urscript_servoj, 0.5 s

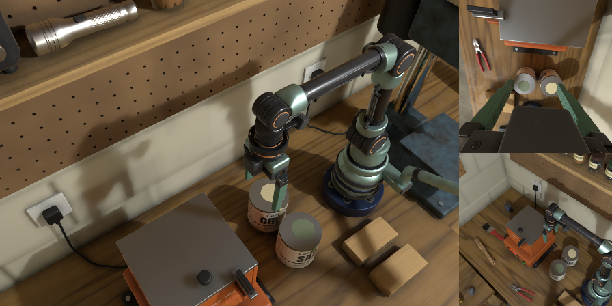R joints -1 0 88 92 1, 366 7 355, 0 0 -100, 0 -100 0, 80. Camera 671 335 1065, -34 -50 -80, -82 57 0
servoj([-0.0180, 0.0025, 1.5319, 1.6078, 0.0176])
rq_move(0)

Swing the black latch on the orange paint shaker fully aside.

servoj([-0.0870, 0.1304, 1.4074, 1.6051, 0.4669])
rq_move(38)
